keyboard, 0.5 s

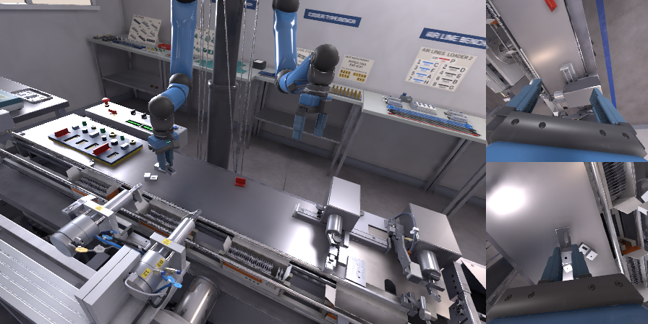R -221 550 712, 0 100 0, -63 0 -77, 21. L 254 339 668, 2 98 -21, 82 10 56, 94. Base. Camera 1523, 7 58 81, 99 -12 0

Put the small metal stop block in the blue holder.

R> a84 r11 w31 q18 j1 x21
